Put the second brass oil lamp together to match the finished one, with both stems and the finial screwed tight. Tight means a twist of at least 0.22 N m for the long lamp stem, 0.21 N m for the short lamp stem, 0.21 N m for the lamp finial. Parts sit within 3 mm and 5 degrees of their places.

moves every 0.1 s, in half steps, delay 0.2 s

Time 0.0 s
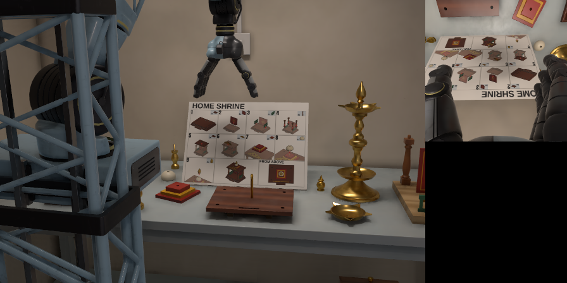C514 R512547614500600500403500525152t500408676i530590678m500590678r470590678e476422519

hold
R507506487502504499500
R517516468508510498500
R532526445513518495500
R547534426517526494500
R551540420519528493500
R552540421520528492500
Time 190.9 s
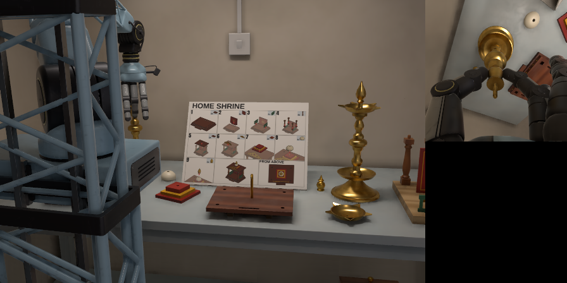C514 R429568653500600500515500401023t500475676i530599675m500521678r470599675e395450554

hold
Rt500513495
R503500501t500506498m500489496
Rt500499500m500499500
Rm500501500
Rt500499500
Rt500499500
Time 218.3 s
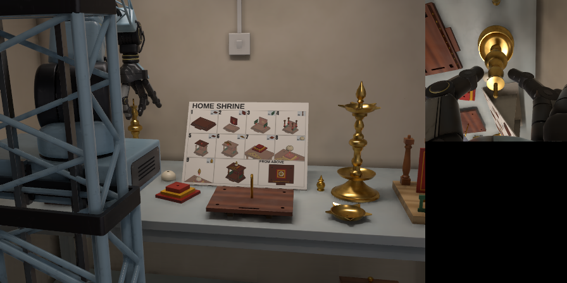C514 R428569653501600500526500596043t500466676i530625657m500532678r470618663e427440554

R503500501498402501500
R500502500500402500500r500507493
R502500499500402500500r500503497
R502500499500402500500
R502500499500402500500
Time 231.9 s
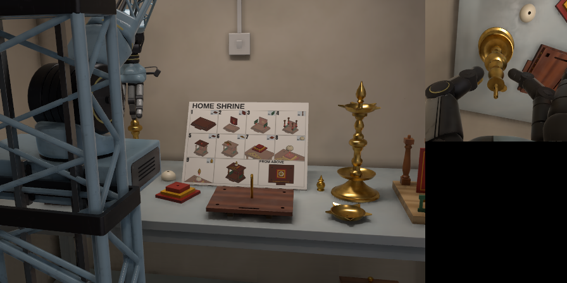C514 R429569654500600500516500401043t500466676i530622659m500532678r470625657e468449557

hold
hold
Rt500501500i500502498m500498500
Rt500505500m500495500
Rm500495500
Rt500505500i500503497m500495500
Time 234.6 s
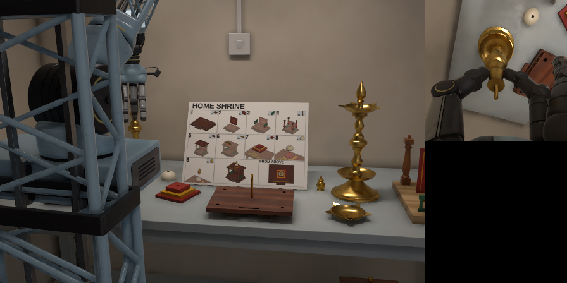C514 R429569653500600500507500400024t500475675i530602673m500522678r470595676e468449557

R498498501500596500500
R496498502500598500500
R501498502500600500500i500497501
R501498502500600500500e451484496
R502498499499598498500
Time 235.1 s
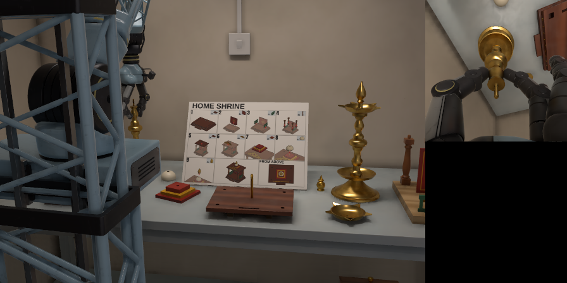C514 R429570653500600500430500428024t500475675i530598675m500522678r470595677e458445556

R500498500499598498500i500498501
R502498499500598500500
R502498499500598500500
R501498497500598500500
R502498499500598500500
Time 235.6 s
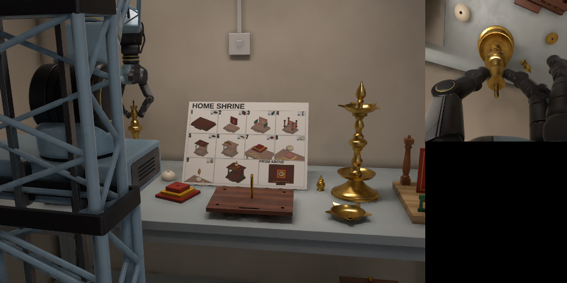C514 R429570653500600500400500509023t500476675i530595676m500522678r470595677e447442555

R501498497499598498500
R501498497499598498500
R502498499500598500500
R501498497500590500500
R500496500500574500500
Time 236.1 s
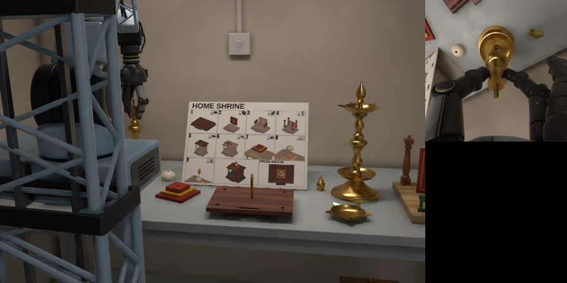C514 R429570653500600500444500583023t500476675i530595676m500522678r470595677e437440555

R497496499499550498500
R500498500500524500500t500507497m500488496
R500498500500506500500t500508497m500487496
Rt500509497m500486495
hold
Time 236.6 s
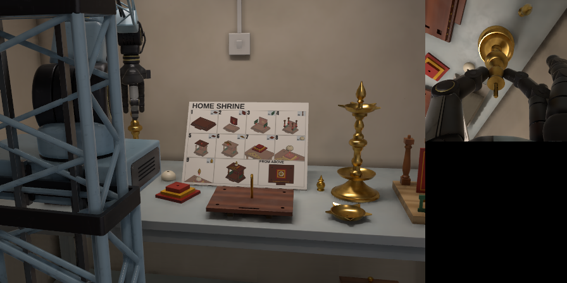C514 R429570653500600500479500598023t500475675i530595676m500522678r470595677e432440555

hold
Rt500512496i500502499m500482494r500502499
Rt500521492i500504498m500469486r500504498
Rt500528488i500503498m500460479r500503498
Rt500528487i500500499m500460478r500500499
Rt500528487i500498501m500459478r500498501
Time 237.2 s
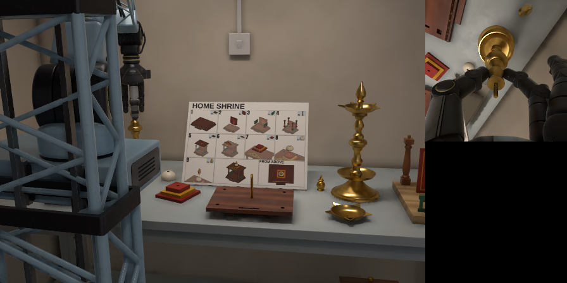C514 R429570653500600500478500598021t500476675i530598675m500521677r470598675e432440555

Rr500498501
Ri500498501
R497496499500502500500
R499498498500512500500
R500498500500524500500
R500498500500536500500
R500500500500544500500
R500500500500548500500
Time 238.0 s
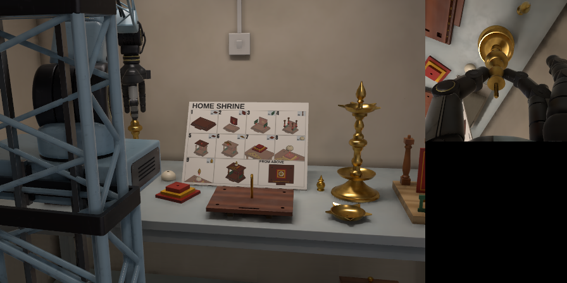C514 R429570653500600500489500599021t500477675i530594676m500521677r470596676e431440554

R498498501500550500500
R498498501500548500500
R498500501500544500500
R498500501500528500500
hold
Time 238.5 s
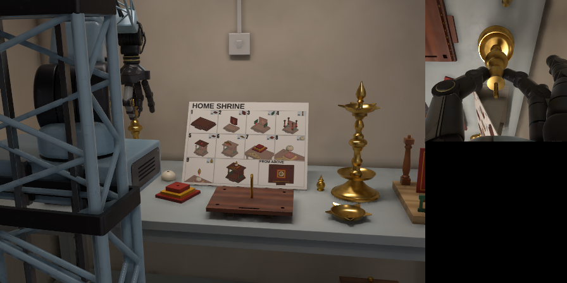C514 R429570653500600500529500596021t500477675i530594676m500521677r470596676e426441554

hold
Rt500521491m500468485
Rt500507497m500488496
Rt500499500m500500501
Rm500501500
hold
R498500501t500500499m500501499
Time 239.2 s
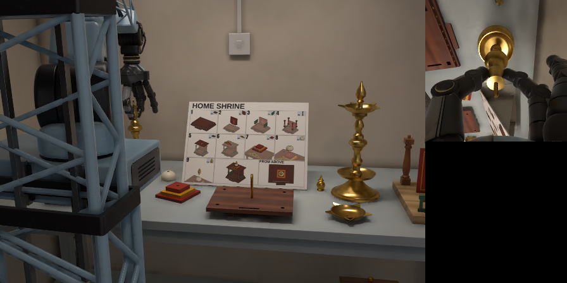C514 R429570653500600500537500593024t500474675i530594676m500522678r470596676e426441554

Rt500498500m500502500
Rt500494500i500510495m500508500r500510495
Rt500489500i500517491m500511500r500517491
Rt500487500i500517490m500512500r500517490
Rt500487500i500516489m500511500r500516489
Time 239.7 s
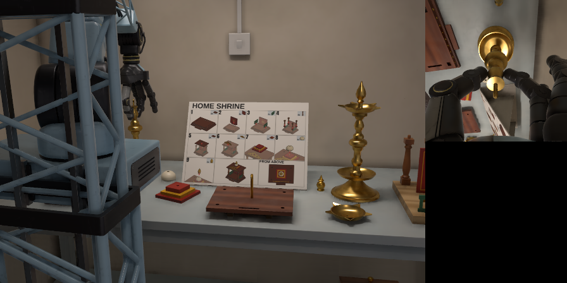C514 R428570653500600500537500593034t500470675i530600674m500527678r470601673e426441554

Rt500491500i500513491m500509500r500513490
Ri500511492r500510492
Ri500506495
hold
Ri500501499
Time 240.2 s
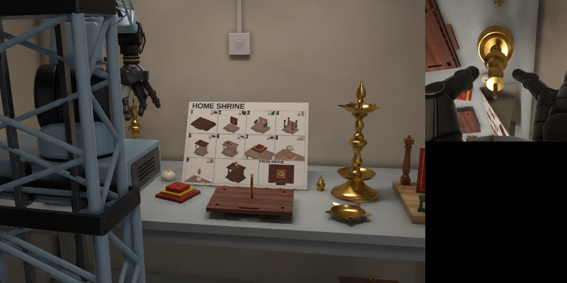C514 R428570653500600500537500593062t500456676i530623658m500541678r470623658e426441554

Ri500504496
Ri500504496
hold
Ri500504496
Ri500503497
R498498501t500499500m500502500
R479496504500498500500
R456494511500494500500
R427494520499488498500i500503497
R414496524499480498500
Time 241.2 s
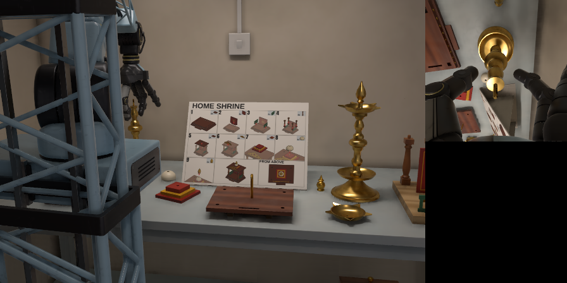C514 R426569654500600500537500593065t500455675i530621660m500543678r470624658e424441555

R416504516500472500500
R430512504500466500500i500503497
R443518494501464502500
R449520488501464502500i500503497
R455522483500464500500i500503497
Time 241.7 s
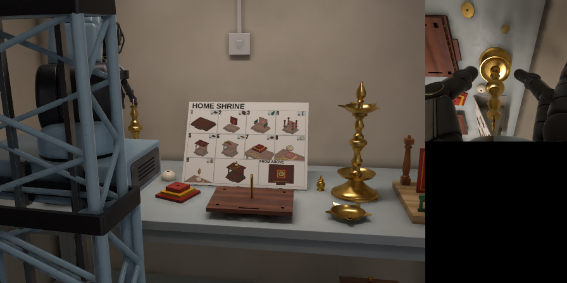C514 R406570657501600499514500599065t500455675i530619662m500543678r470624657e418445557

R460524484500464500500i500503497
R462526484500464500500i500506494
R466528482500464500500
R466530482501464502500
R468532485501464502500
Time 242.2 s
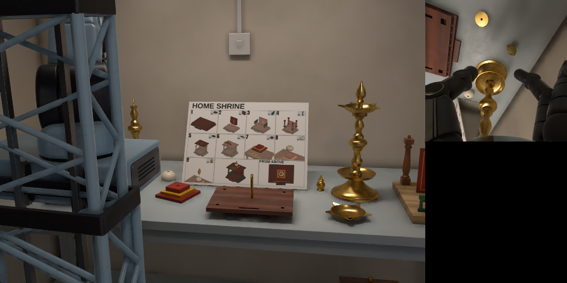C514 R395577653501600500482501598065t500455675i530618663m500543678r470624657e416446558

R470534482500464500500
R470534477500464500500
R469534475500464500500
R470534477500466500500
R472540476500464500500
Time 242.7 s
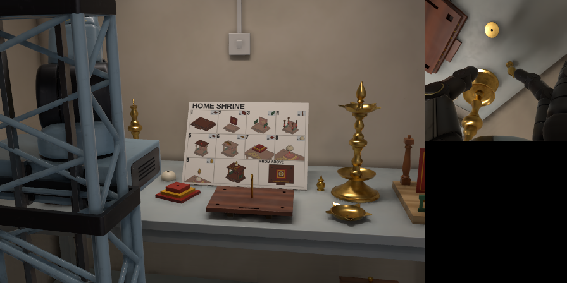C514 R387585648500600500451500587065t500455675i530619662m500543678r470624657e415448559

R472546476501464502500
R477552478500464500500e491518514
R479556481500464500500
R480562483500464500500
R485572485500466500500
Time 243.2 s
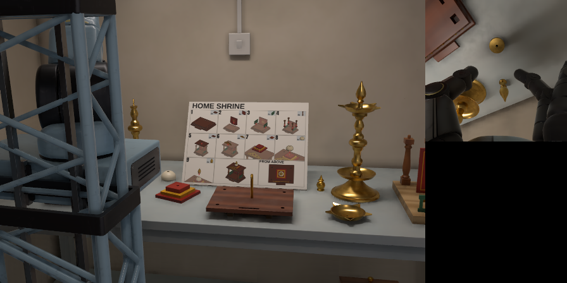C514 R380597642501600500425501566065t500455675i530619662m500543678r470624657e413453563

R490578489500470500500
R488576490501474502500
R490560494501482502500
R496542497500488500500
R499522498500494500500
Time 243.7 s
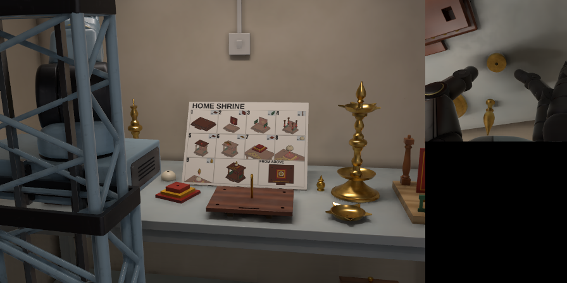C514 R376616639500600500410500543065t500455675i530619662m500543678r470624657e412463570

hold
hold
hold
R503504501502500504500
R503506501503500505500
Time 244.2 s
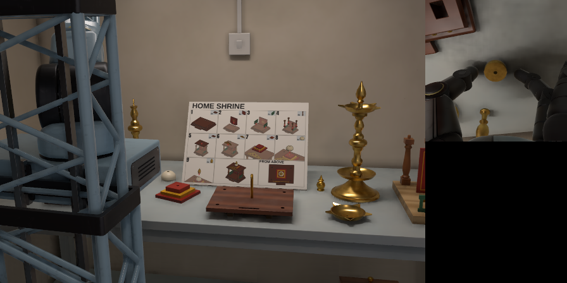C514 R376620639500600500408500540065t500455675i530619662m500543678r470624657e412465571

R504506500503500505500
hold
hold
R500502500
Rt500499501
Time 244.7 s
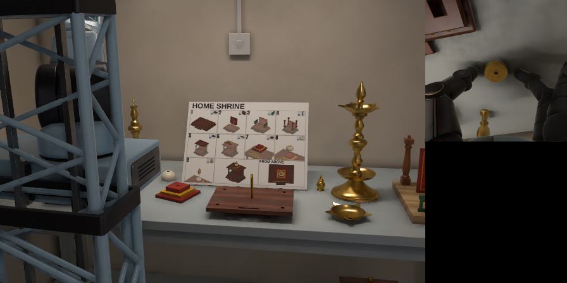C514 R377621639498600501408497540065t500455675i530619662m500543678r470624657e414465571

hold
Rt500501500m500499500
Rt500505500m500495500
hold
Rt500505500m500495500
Rt500505500m500495500
Rt500505500m500495500
Rt500505500m500495500
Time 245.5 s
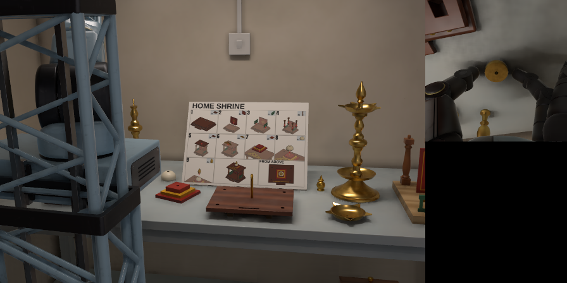C514 R377621639498600501408498540058t500458676i530619662m500538678r470624657e414465571

Rt500505500m500496500
Rt500505500m500496500
Rt500505500m500496500
Rt500505500m500496500
Rt500505500m500501500
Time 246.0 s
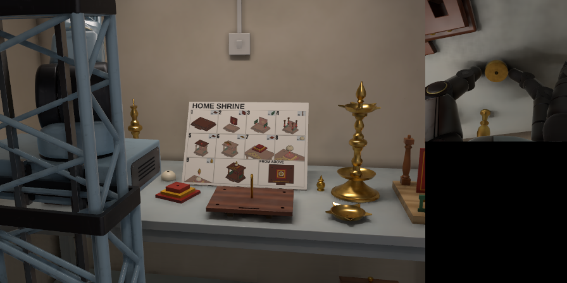C514 R377621639498600501408498540047t500462676i530619662m500532678r470624657e414465571

Rt500505500
Rt500505500
Rt500506500
hold
Rt500503499m500496499
Rt500506498i500503497m500489498r500496504
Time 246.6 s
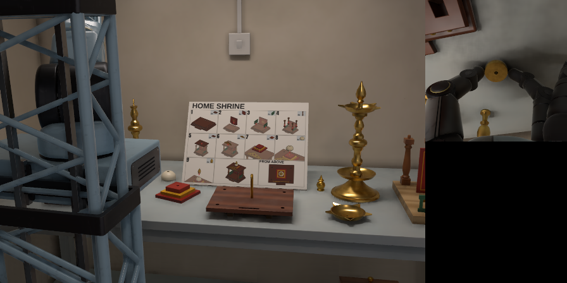C514 R377621639498600501408498540042t500467676i530619662m500533678r470624657e414465571

Rt500511496i500499500m500482495r500493506
Rt500513496i500496503m500480494r500493506
Rt500514496i500495503m500480494r500492506
Ri500497502r500492506
Ri500499501r500492506
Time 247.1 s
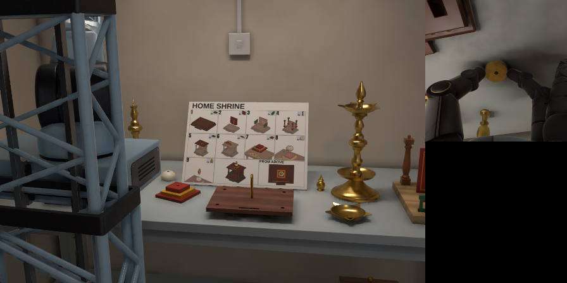C514 R377621639498600501408497540037t500469675i530610669m500529677r470616664e414465571

Ri500501499r500492505
hold
hold
Ri500503498r500494503
Rr500493504
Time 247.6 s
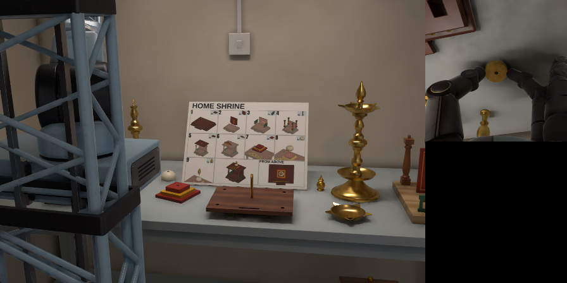C514 R377621639498600501408497540037t500469675i530604673m500529677r470606671e414465571

hold
Rr500495502
hold
hold
Rr500498501
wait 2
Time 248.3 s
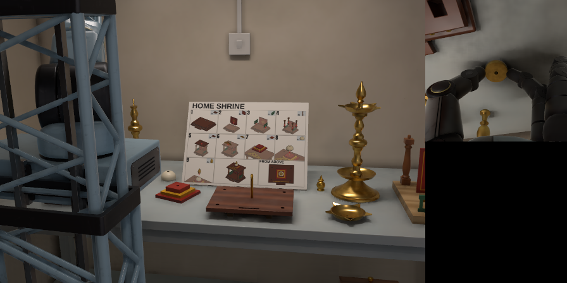C514 R377621639498600501408497540037t500469675i530605672m500529677r470595676e414465571

hold
R500498500
R503492501
R503486501
R500482500
R499482498
R498480501t500512497m500481494
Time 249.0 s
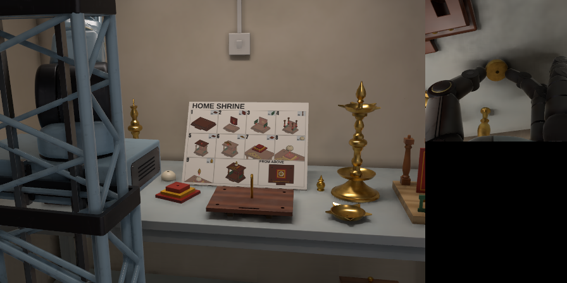C514 R377619639497600501408497540030t500472675i530605672m500526677r470595676e415463570

hold
R502492499
Rm500479492
hold
hold
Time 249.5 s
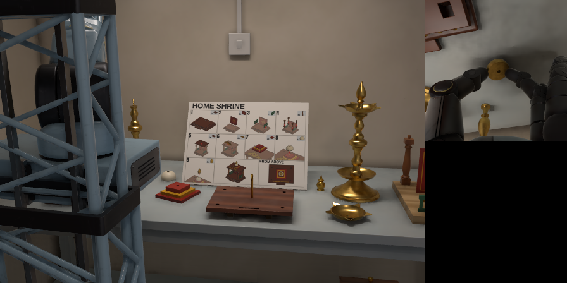C514 R377616639497600501408497540029t500474675i530605672m500526678r470595676e415462569

R500504500
R500510500
R500512500
R500512500
R500508500
R500504500
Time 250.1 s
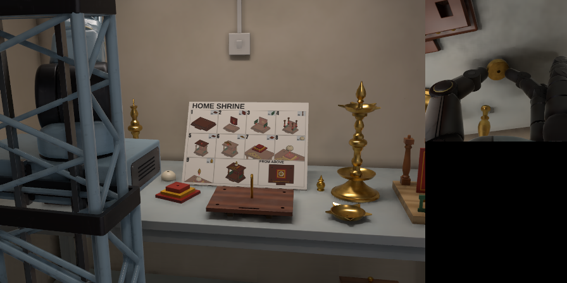C514 R377618639497600501408497540029t500474675i530605672m500526678r470595676e415463570

hold
hold
R500504500498500496500t500505499i500502499m500490497
R500504500497500495500t500501500i500501500m500499500
R500504500497500495500t500499500m500501500
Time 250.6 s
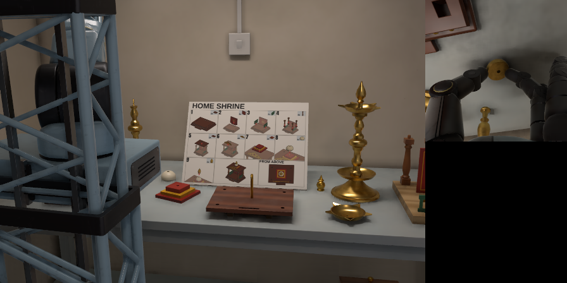C514 R377619639497600501408497540029t500474675i530605672m500526678r470595676e415464571

hold
Rt500499500m500502500
Rt500499500i500502499r500502499
Rt500495500i500503498m500506501r500504498
Rt500489500i500509494m500511501r500516491
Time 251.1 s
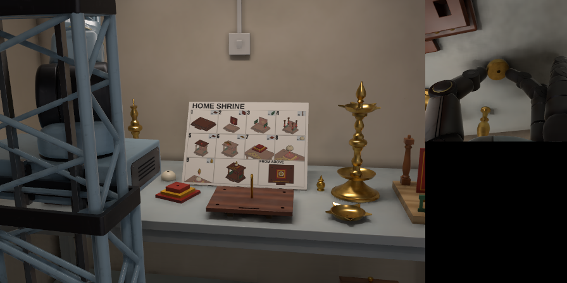C514 R377619639500600500408500540032t500472675i530605673m500527677r470595676e413464571

Rt500487501i500513491m500516501r500517490
Ri500512491m500513500r500516490
Rt500494500i500510492m500505500r500514490
Rt500499500i500509492m500499500r500512490
R497500499t500502500m500498500r500508493
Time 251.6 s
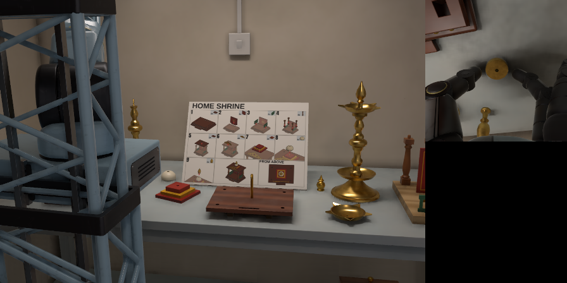C514 R377619639500600500408500540060t500459676i530617663m500543678r470614665e413464571

R496502497t500506499i500502498m500493499r500502499
R495506496t500501500i500503497m500498500r500502499
R498508496t500499500i500504496m500499500
R500508500
R502508499
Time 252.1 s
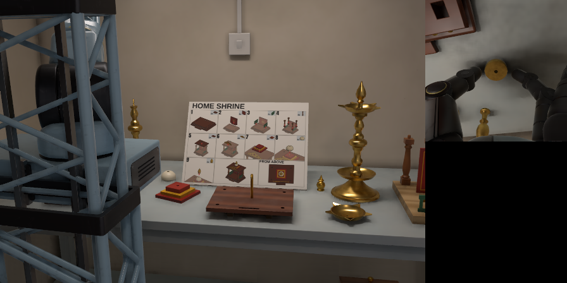C514 R376620638500600500408500540054t500461676i530621660m500538678r470624657e412465571

R502506499
R502506499
hold
hold
Rt500502500i500503497m500498500
R500506500t500504500m500496500
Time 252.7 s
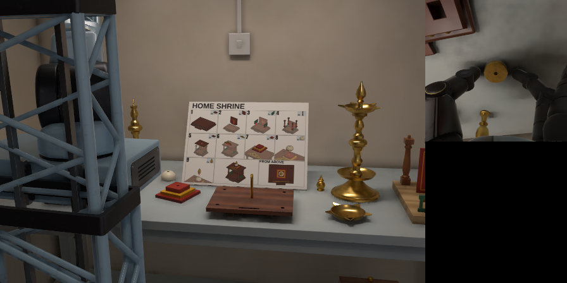C514 R376621638500600500408500540054t500461676i530620661m500538678r470625657e412466571

hold
Rt500505500i500504496
Rt500505500m500496500
hold
Rt500505500m500496500
Rt500505500m500496500
Rm500496500
Rt500505500m500496500
Rt500505500m500496500
Rt500505500m500496501
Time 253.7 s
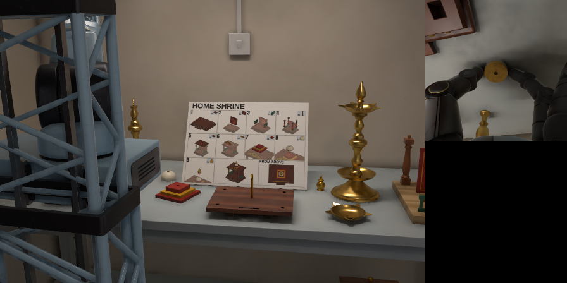C514 R376621638501600500408501540045t500465676i530620661m500533678r470625657e412466571

Rt500505500m500496501
Rt500502500m500499500
Rt500506498i500503498m500493498r500498502
Rt500510497i500499501m500486496r500494505
Rt500512497i500494504m500483495r500491508
Rt500513497i500491507m500483495r500492507
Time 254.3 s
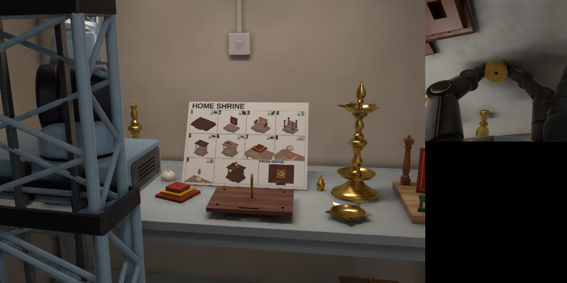C514 R376621638501600500408501540039t500468676i530621660m500530678r470622659e412466571

R500504500i500492506r500492506
R500502500i500492505r500492506
Ri500492505
Ri500493504m500483495
Ri500492504r500499500
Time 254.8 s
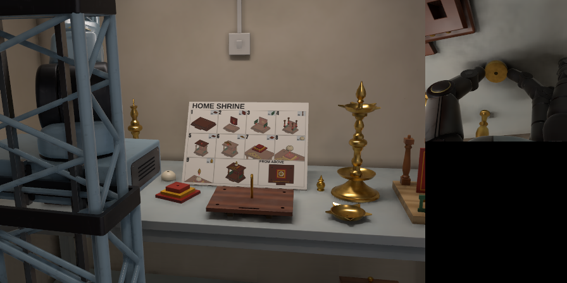C514 R376621638501600500408501540038t500468676i530607670m500529677r470609670e412466571

R500500500
Ri500494503
R500498500i500494503r500495503
R500496500r500493504
R500494500
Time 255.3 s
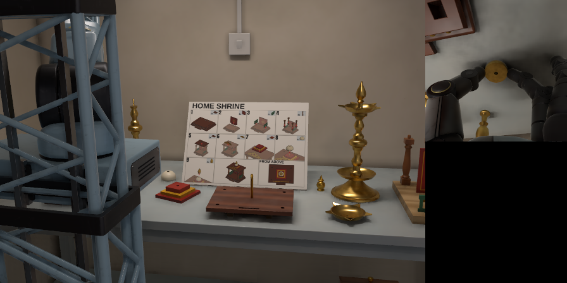C514 R376621638500600500408501540038t500468676i530598675m500529677r470606671e412466571

R500492500
R500490500r500497501
R500488500
R501488497r500497501
R501492497r500496501
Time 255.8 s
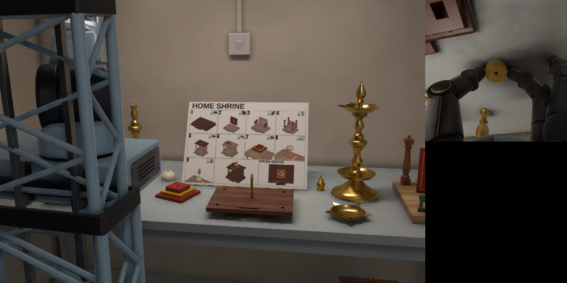C514 R376619638500600500408500540038t500469676i530595676m500529677r470599675e412464570

hold
hold
R500496500
R500494500
R500490500
R500488500
